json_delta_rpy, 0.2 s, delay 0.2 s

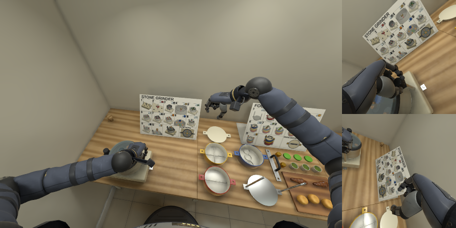R 530 -200 377, 0 0 -100, 70 71 0, 27, tips 14 18 124, 15 75 126, 6 44 74, -10 40 66, -22 39 60. L 405 149 177, 0 0 -100, -99 14 0, 4, tips 6 -32 125, 26 -59 125, 7 -45 70, -10 -42 62, -22 -40 56. Base. Head 0 49. Camera 127 0 830, 66 0 -75, 0 -100 0

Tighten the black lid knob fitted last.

{"left": {"grip": 0.06, "thumb": {"thumb_x": -2.1, "thumb_y": 3.6, "thumb_z": 0.0}, "index": {"index_x": 1.6, "index_y": -2.7, "index_z": 0.1}}}
